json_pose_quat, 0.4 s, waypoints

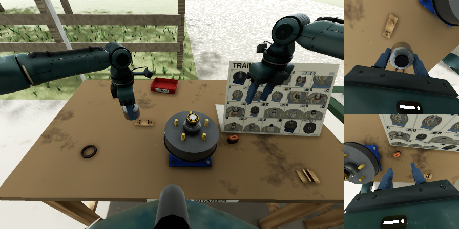R 519 -283 1019, 0 1 -100, 26 -97 -1, 48. L 533 154 948, 0 0 -100, -96 -27 -1, 58. Base. Head 0 44. Camera 111 0 1336, 72 0 -70, 0 -100 0
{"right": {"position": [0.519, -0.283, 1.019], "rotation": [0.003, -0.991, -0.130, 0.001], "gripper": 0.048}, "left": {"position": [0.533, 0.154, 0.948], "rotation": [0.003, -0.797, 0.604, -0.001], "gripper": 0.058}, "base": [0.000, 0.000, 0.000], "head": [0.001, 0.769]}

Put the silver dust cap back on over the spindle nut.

{"right": {"position": [0.524, -0.304, 1.017], "rotation": [0.002, -0.991, -0.131, 0.001]}, "left": {"position": [0.492, 0.029, 1.008], "rotation": [-0.001, -0.877, 0.481, -0.001], "gripper": 0.047}}
